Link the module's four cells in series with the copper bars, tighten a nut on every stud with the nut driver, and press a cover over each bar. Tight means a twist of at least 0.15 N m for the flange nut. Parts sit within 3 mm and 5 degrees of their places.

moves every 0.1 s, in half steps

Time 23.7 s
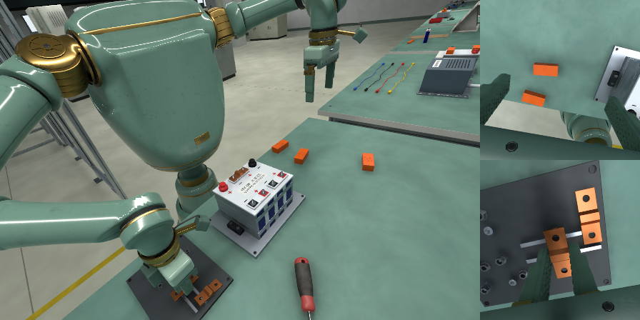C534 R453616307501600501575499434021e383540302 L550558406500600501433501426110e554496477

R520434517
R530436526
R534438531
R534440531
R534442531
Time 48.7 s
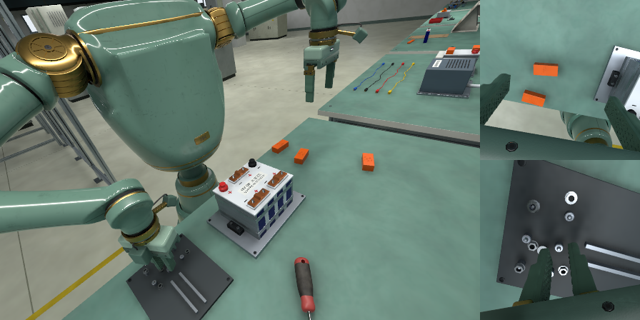C534 R438619320500600501598500480020e372537304 L550558406500600501433501426110e554496477

R508480510501494498500
R515488518500492500500
R520496527500488500500
R523500531500486500500
R521500532500486500500
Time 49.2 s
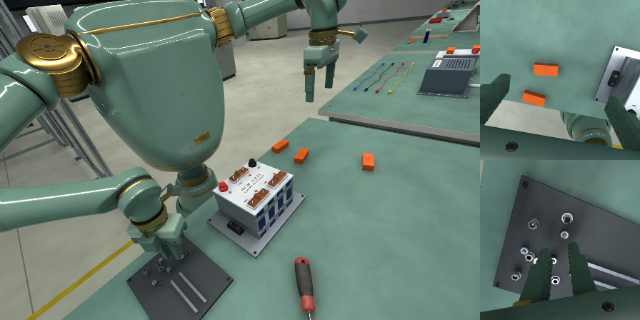C534 R443617325501600502599500490020e376539304 L550558406500600501433501426110e554496477

R523502531500486500500
R521502529500488500500
R517508524500490500500
R509514519500492500500
R505516511
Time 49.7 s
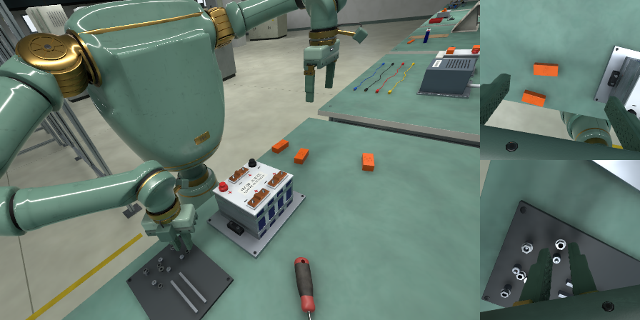C534 R447619332500600502600500499020e382543304 L550558406500600501433501426110e554496477

R501514506
hold
R500502500
hold
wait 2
R498504499
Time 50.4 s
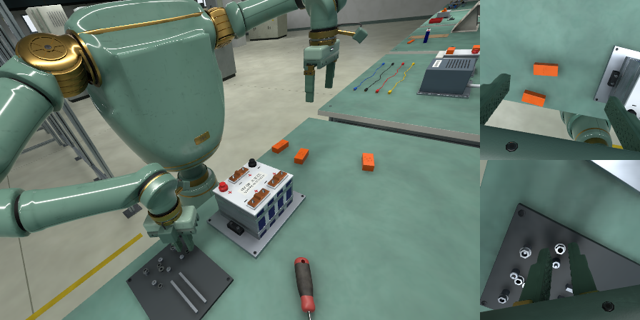C534 R447620332500600502600500499020e382544305 L550558406500600501433501426110e554496477

R498508499
R500508500
R500508500
R500510500
R500510500
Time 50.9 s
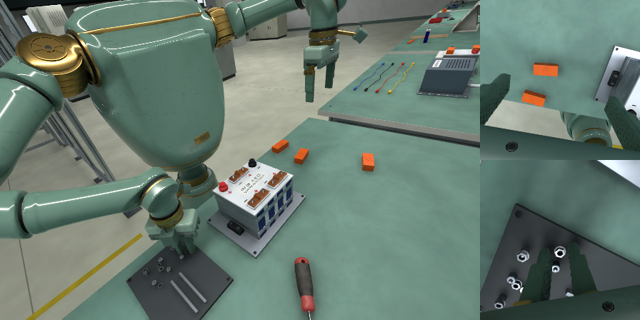C534 R447623332500600502600500499020e383545305 L550558406500600501433501426110e554496478

R500506500
R500504500
hold
R499502502
R499502502
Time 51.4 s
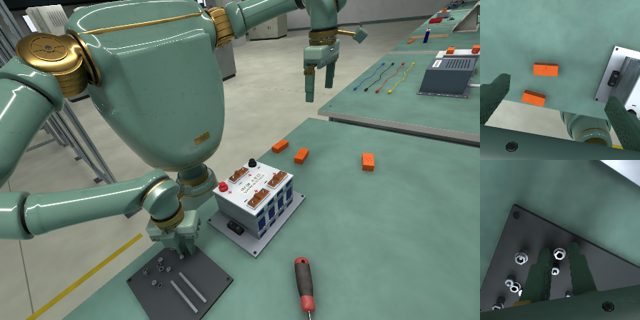C534 R447624332500600502600500499020e383546305 L550558406500600501433501426110e554496478

R499502502
R500502500
R500502500
R500502500
R500500500
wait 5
R500498500
R500496500498500499496
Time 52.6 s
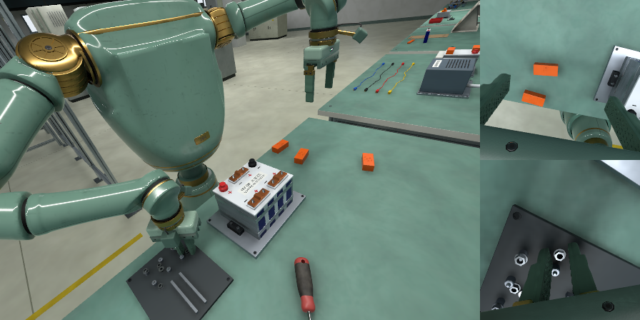C534 R447624332500600502600500499020e383546306 L550558406500600501433501426110e554496477

hold
R499498502500500500500
hold
hold
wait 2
R500500500500500500497
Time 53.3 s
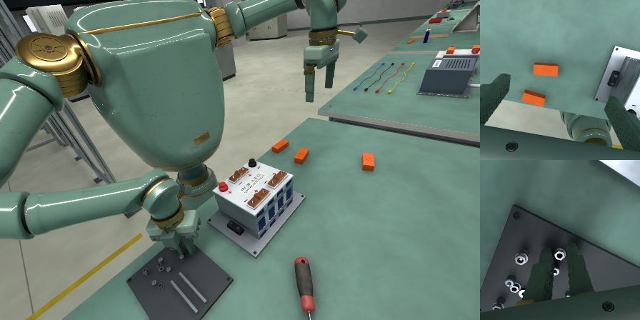C534 R447624332501600501600499499016e383546305 L550558406500600501433501426110e554496477

hold
R500500500500500500497
hold
R499498502500500500497
hold
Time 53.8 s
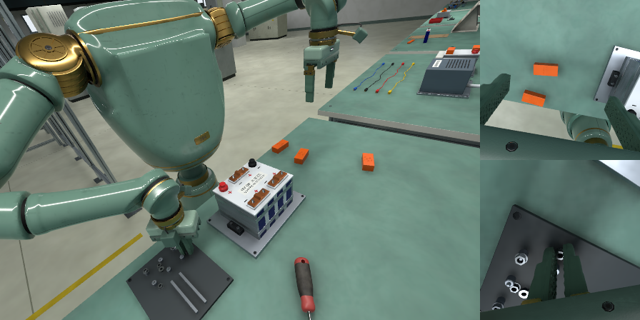C534 R447624332500600501600500499009e383546305 L550558406500600501433501426110e554496477

hold
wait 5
R500484500
R500466500500498500500
R502456501500488500500
R505454503500478500500
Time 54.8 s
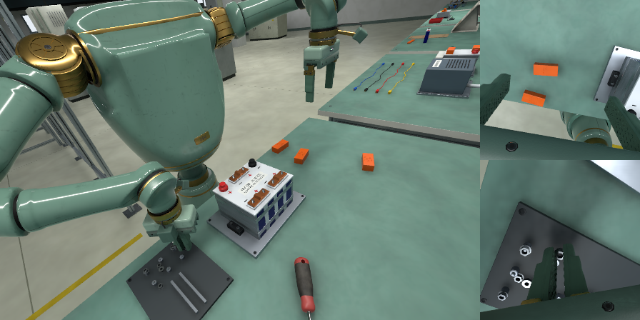C534 R447618332501600501600499502009e382543304 L550558406500600501433501426110e554496477

R508456506500470500500
R510460507500466500500
R509460509500464500500
R507460507500464500500
R507460507500464500500
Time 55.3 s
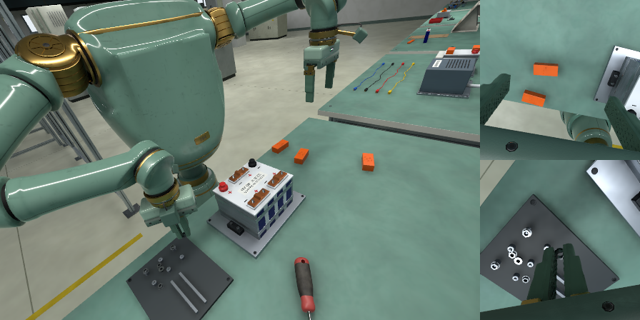C534 R449607334500600501595499532009e384539302 L550558406500600501433501426110e554496477

R509460509500464500500
R508460510500464500500
R506460509500464500500
R506462509500464500500
R506462509499464502500
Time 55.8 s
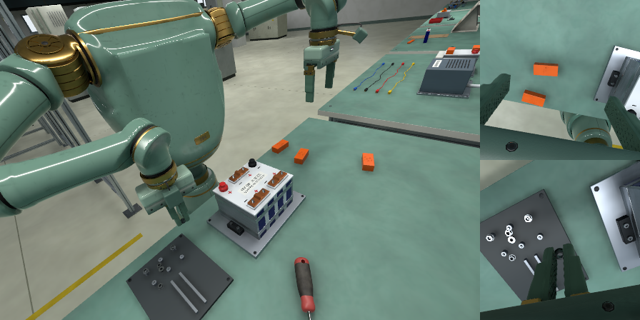C534 R451597336500600501579499561009e387536300 L550558406500600501433501426110e554496477

R507462507499464502500
R509464509502464501500
R512470514502464501500
R516476519500464500500
R520484524500466500500
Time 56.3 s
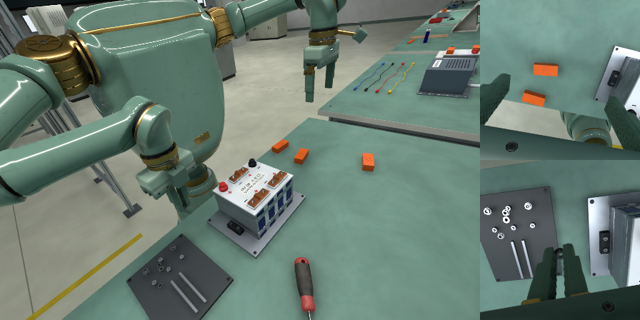C534 R453589339499600501555500583009e393533299 L550558406500600501433501426110e554496477

R523488526500466500500
R525490527500464500500
R525492527500464500500
R526492528500464500500
R526492528500464500500
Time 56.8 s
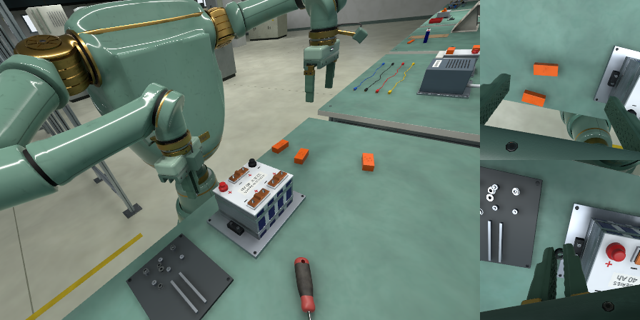C534 R460586346499600501526500597009e404534299 L550558406500600501433501426110e554496477

R526490528501464498500
R526490528501464498500
R525490527500464500500
R525490527500464500500
R526490528500466500500
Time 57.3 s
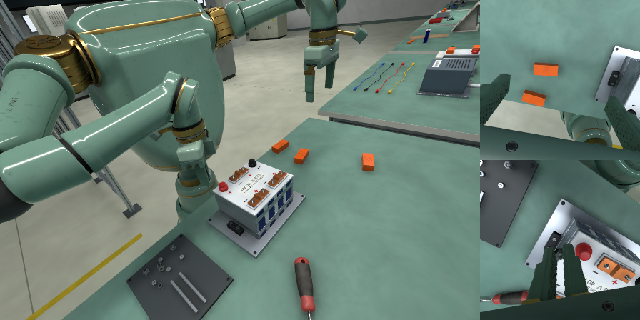C534 R466584353499600500493500600009e416535301 L550558406500600501433501426110e554496477

R525490527500466500500
R523494526501464498500
R523500523501464498500
R521504522500464500500e529520518
R518506523500464500500
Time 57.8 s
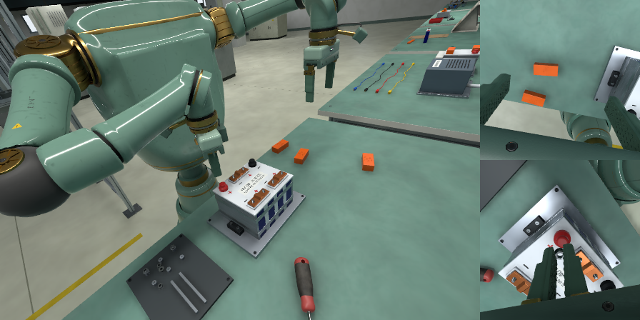C534 R472583360499600500462499592009e425537305 L550558406500600501433501426110e554496477

R518508523498464499500
R520508524500464497500
R521508522500464500500
R521506522500466500500
R518512520500468500500
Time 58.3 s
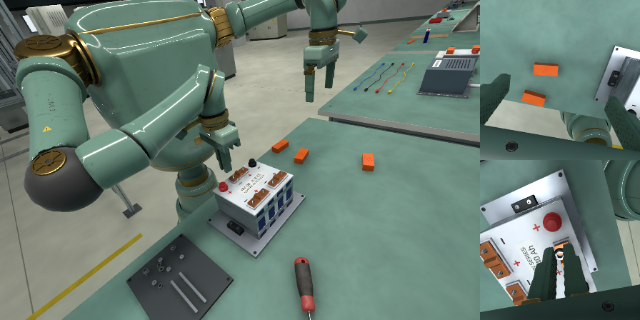C534 R478586365499600499434500575009e432541310 L550558406500600501433501426110e554496477

R512520518501474498500
R508524510501484498500
R502522504
R500514500
hold
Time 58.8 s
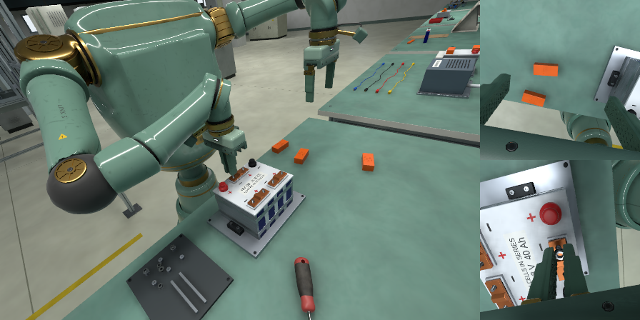C534 R479591367499600500425500566009e433546313 L550558406500600501433501426110e554496477

R500500500
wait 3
R500500500
R502504501
R502506501
R500506500
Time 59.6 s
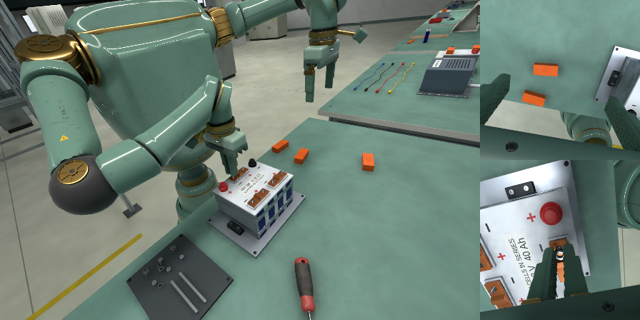C534 R480592367499600500425500566009e432547314 L550558406500600501433501426110e554496478

R500504500
R500504500
hold
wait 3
R499500502
R499502502
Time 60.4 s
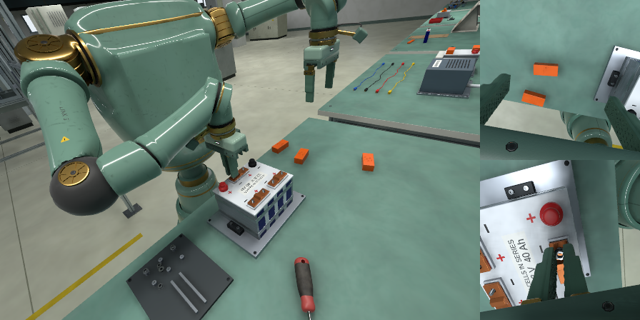C534 R480593367500600500425500566009e432548314 L550558406500600501433501426110e554496477

hold
R499502502
R500502500
R500502500
R498502499
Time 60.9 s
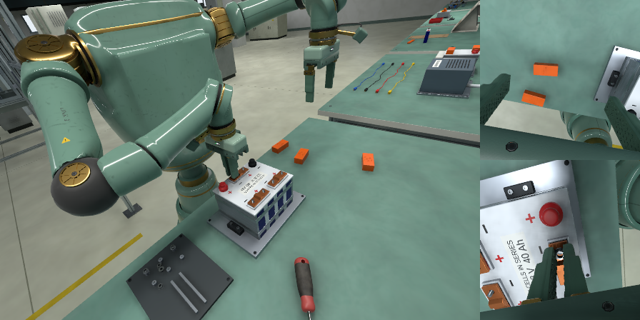C534 R480593367499600500425500566010e432549314 L550558406500600501433501426110e554496477

hold
R498502499
R499502502
R500500500
hold
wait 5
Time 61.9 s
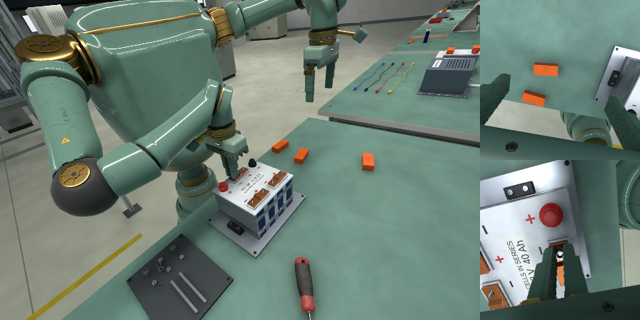C534 R480594367499600500425500566009e432549314 L550558406500600501433501426110e554496477

R499500502499512502500
R499500502499530502500
R497500500500556500500
R499502502500580500500
R499502502500594500500
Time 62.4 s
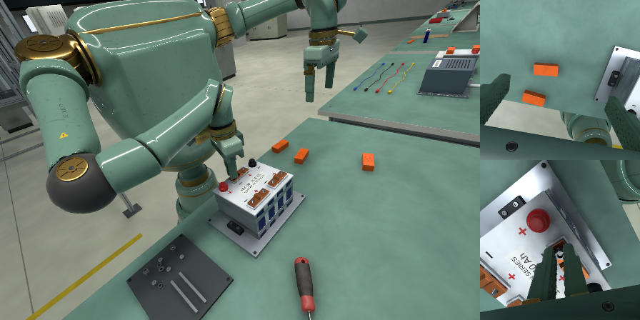C534 R480594368499600500462500593009e433546313 L550558406500600501433501426110e554496477

R499502502500604500500
R499502502500608500500
R499502502500610500500
R499500502500608500500
R499500502500608500500
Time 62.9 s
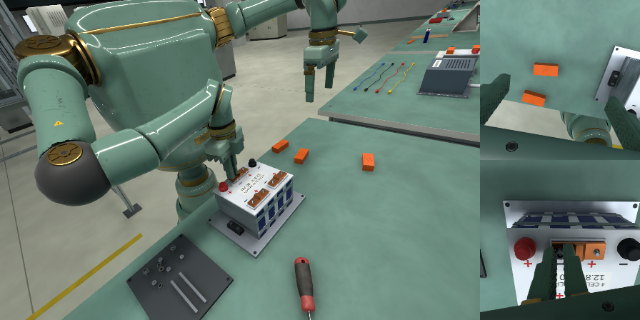C534 R481594368500600501555500584009e435540311 L550558406500600501433501426110e554496477

R500502500502608501500
R500502500502610501500
R498502499500610500500
R500500500499608502500
R500500500499608502500
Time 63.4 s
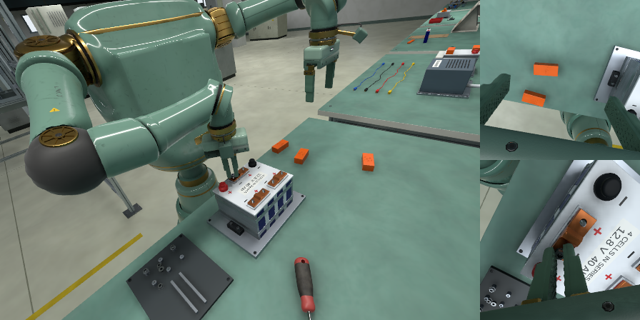C534 R481594368500600501599499510010e437534310 L550558406500600501433501426110e554496478

R498502499500608500500
R498502499500610500500
R498500499500610500500
R498500499500610500500
R498502499502608501500
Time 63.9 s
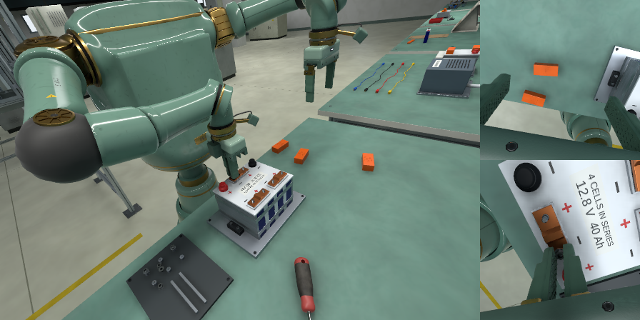C534 R482594367502600500564499423009e439528309 L550558406500600501433501426110e554496477

R498502499502608501500
R497502500500608500500
R497500500500610500500
R498500499502608501500
R497502500502608501500
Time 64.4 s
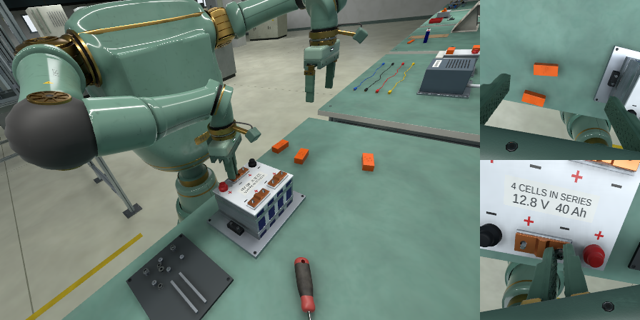C534 R481594366502600500462500407009e441523309 L550558406500600501433501426110e554496477

R497502500500610500500
R497500500500600500500
R497500500502584501500
R497502500502566501500
R497502500500548500500
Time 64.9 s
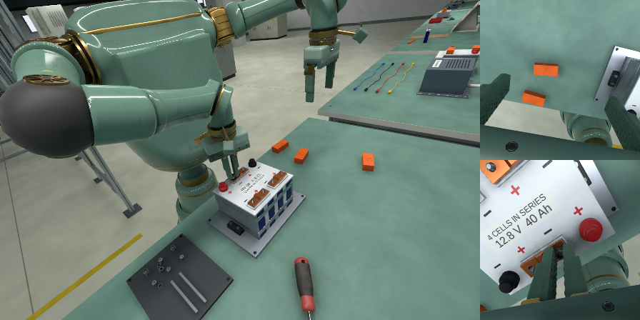C534 R480594367501600499408500460009e442518309 L550558406500600501433501426110e554496477

R497500500500530500500
hold
hold
R499500502500500500500
hold
R497500500
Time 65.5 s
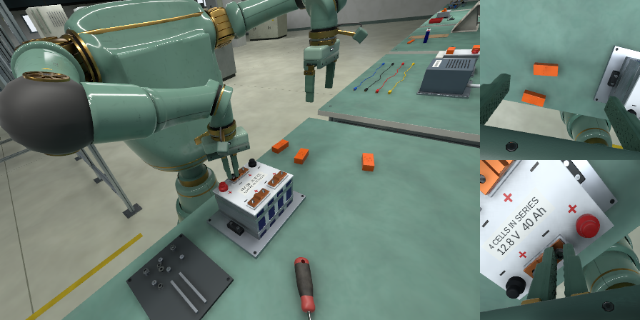C534 R480594367501600499405500469009e443517309 L550558406500600501433501426110e554496477

hold
R497498500
hold
hold
R499496502
hold
hold
hold
hold
R499498502
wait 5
R499500502500500500510
hold
hold
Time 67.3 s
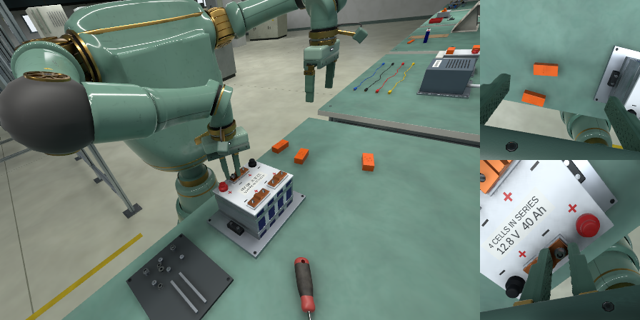C534 R480594367501600499405500468019e443517310 L550558406500600501433501426110e554496478

hold
R498498499
R498494499
R500486500
R500478500
R499472502
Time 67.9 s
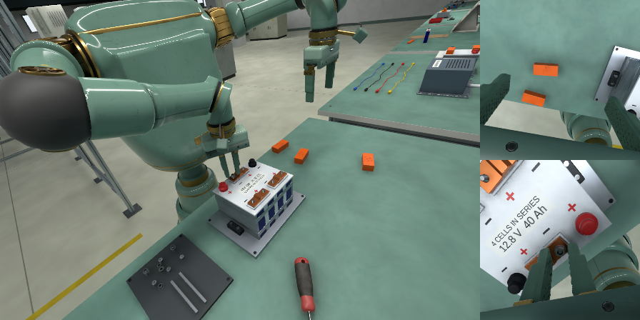C534 R480592367501600499405500468019e443515309 L550558406500600501433501426110e554496477

R499468502
R499466502
R500474500
R500482500
R500490500
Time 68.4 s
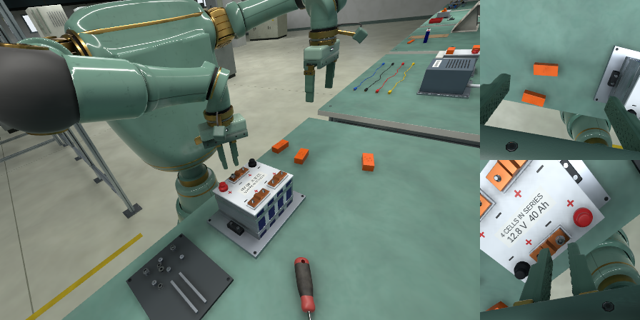C534 R480585367501600499405500468019e442510309 L550558406500600501433501426110e554496477

hold
hold
R488500489500494500500
R477500477500486500500
R467502464500478500500
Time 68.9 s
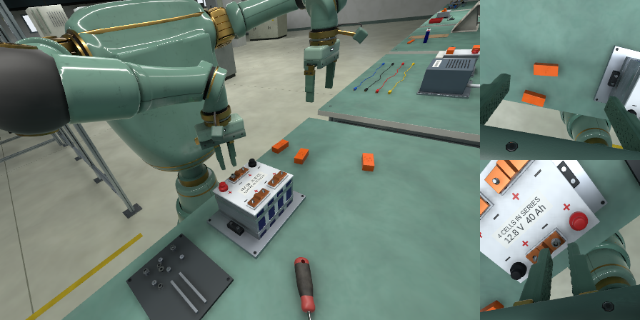C534 R478584364501600499407500464019e440510307 L550558406500600501433501426110e554496478

R461502455500472500500
R457502450500470500500
R454502448499470502500
R454502448499468502500e425512474
R455500449499468502500
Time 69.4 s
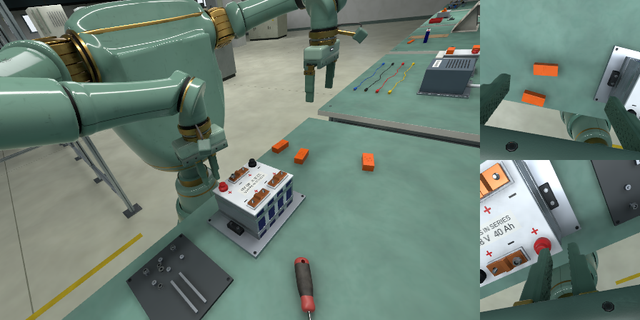C534 R468585351501600499420500441019e422512299 L550558406500600501433500426110e554496478

R456504447499468502500
R456510447499470502500
R456518447500474500500
R455524446498478499500
R454530448498480499500
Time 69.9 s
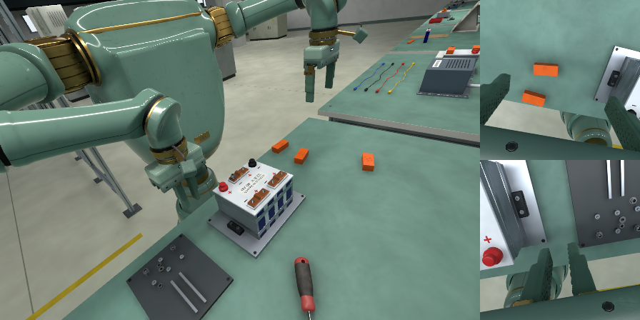C534 R457588337501600499437500422019e401515295 L550558406500600501433501426110e554496478

R455534449499480502500
R455538449499482502500
R455538446500482500500
R454538443500482500500
R454536443500480500500
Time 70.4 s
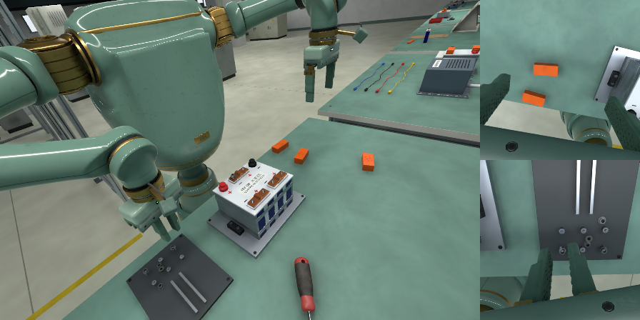C534 R445598323501600500451500413019e382519297 L550558406500600501433501426110e554496478

R456536447498480499500
R460536450498480499500
R465540456499482502500
R469548464499486502500
R478556475498492499500
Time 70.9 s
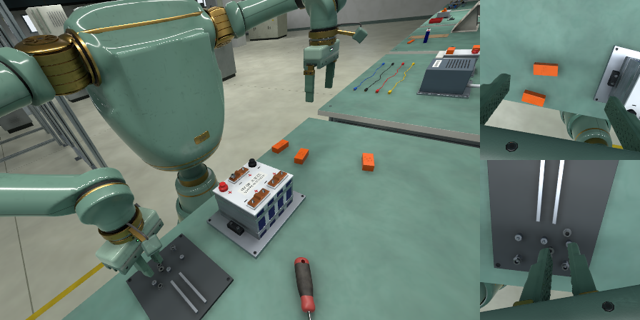C534 R436609311501600500466500406019e373521300 L550558406500600501433501426110e554496478

R486560485498496499500
R495550494
R500534500
R500516503
hold
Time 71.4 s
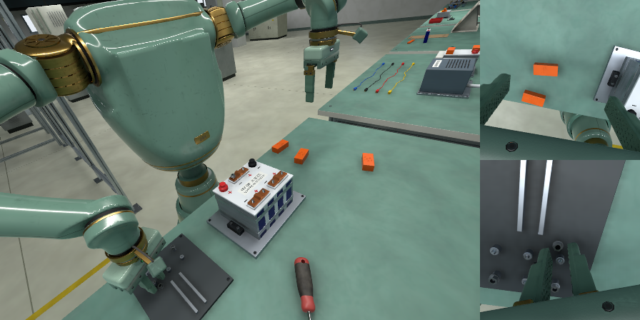C534 R434620309501600499468500405019e375525300 L550558406500600501433501426110e554496477

R500500500
R500500500
hold
R500502500
R500504500500502500500
R502506501
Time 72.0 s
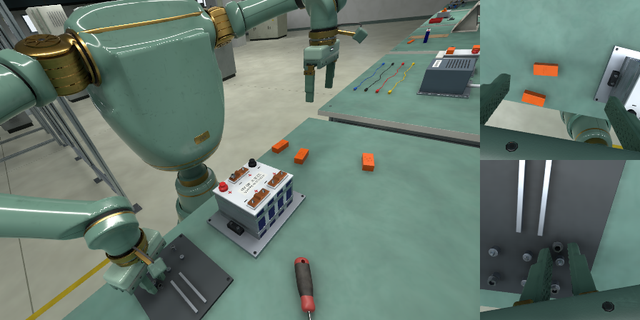C534 R434621309501600499468500405019e375525300 L550558406500600501433501426110e554496477

R502506501500502500500
R500508503500502500500
R500508503500504500500
R500510503500504500500
R502508501
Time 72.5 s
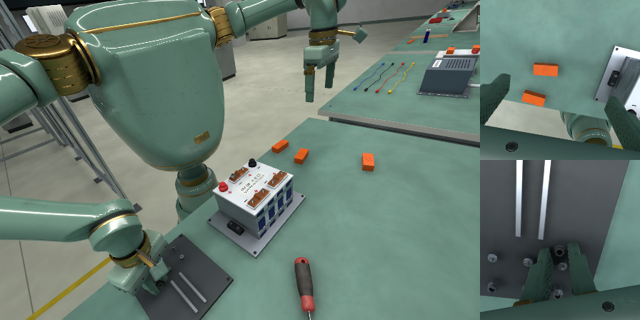C534 R435623309501600499465500406019e376527300 L550558406500600501433501426110e554496477

R502508501500502500500
R502504501500502500500
R502502501
hold
hold
hold
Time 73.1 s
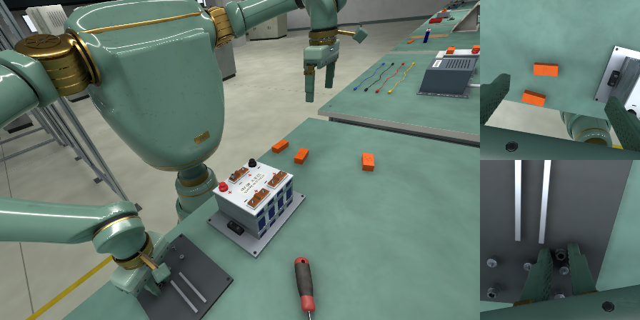C534 R435624310501600499464500407019e377527300 L550558406500600501433501426110e554496477

R497500500500500500497
hold
R498498499
hold
hold
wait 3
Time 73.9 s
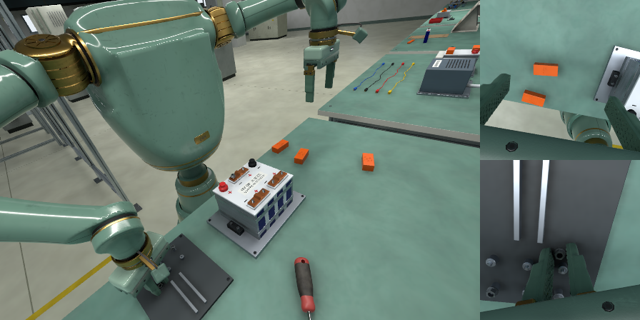C534 R435624309501600499464500407016e377527300 L550558406500600501433501426110e554496477

R500500500500500500497
hold
R499500502500500500497
hold
R499500502500500500497
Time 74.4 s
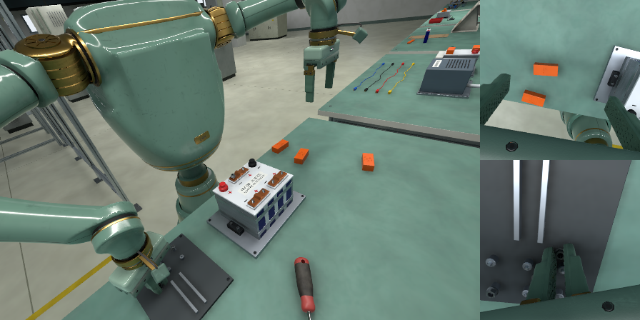C534 R435624309501600499464500407009e377527300 L550558406500600501433501426110e554496477

hold
hold
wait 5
R500484500
R502468501500498500500
R507458507500482500500
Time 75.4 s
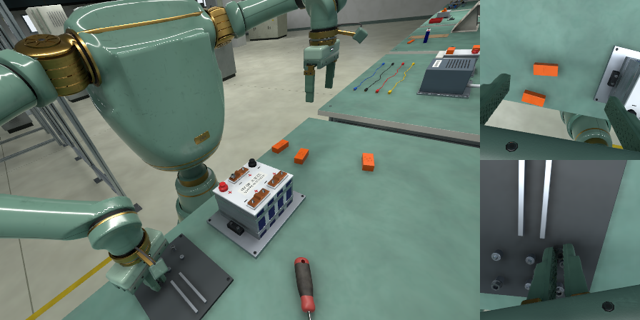C534 R435620310501600499466500406010e376526300 L550558406500600501433501426110e554496477

R514456515500462500500
R519460521500448500500
R522464525500442500500
R523466526500438500500e519488491
R522466525500438500500
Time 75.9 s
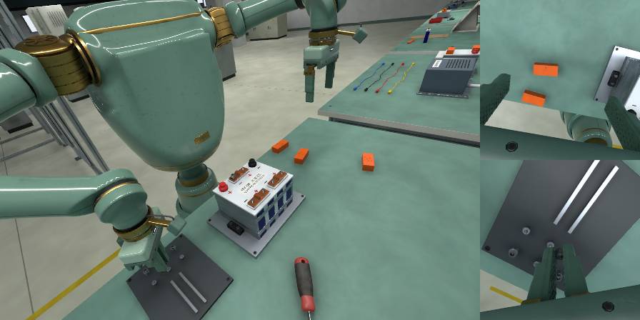C534 R441610316502600500515499401010e377523299 L550558406500600501433501426110e554496477

R522468525500440500500
R522468525500440500500
R520468527500438500500
R520468527500438500500
R520468527500440500500
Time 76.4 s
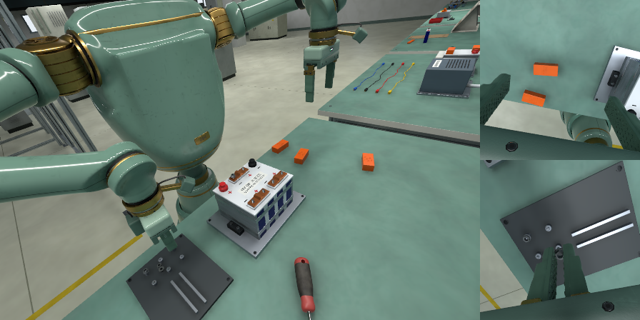C534 R446602323502600500565499424010e382521297 L550558406500600501433501426110e554496477

R522468525500440500500
R522468525500440500500
R522468525500438500500
R522470525500438500500e533484494
R520470527500440500500
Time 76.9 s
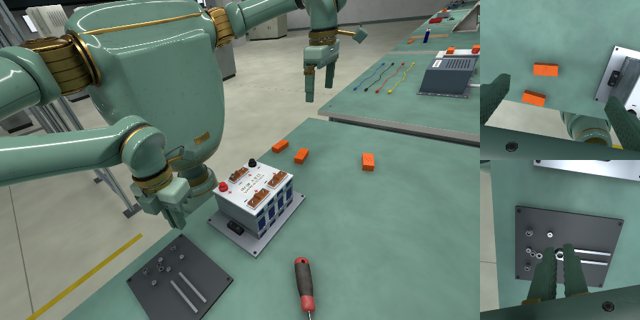C534 R452594330501600501595499469010e390518296 L550558406500600501433501426110e554496477

R519470528500440500500
R521472529500440500500
R524478532500440500500
R529486535500438500500
R531490536500438500500
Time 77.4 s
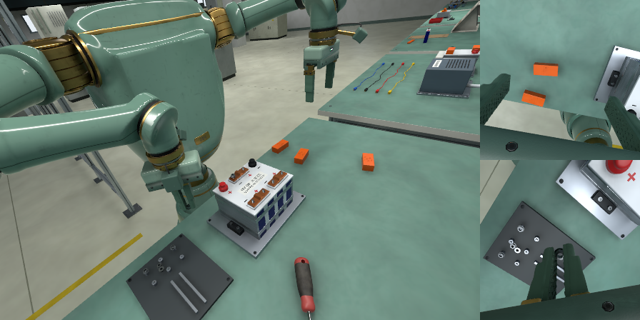C534 R458588338500600501597499524010e400516295 L550558406500600501433501426110e554496477

R531490539500440500500
R531490539500440500500
R533490540500438500500
R531492539500438500500
R531492539500440500500
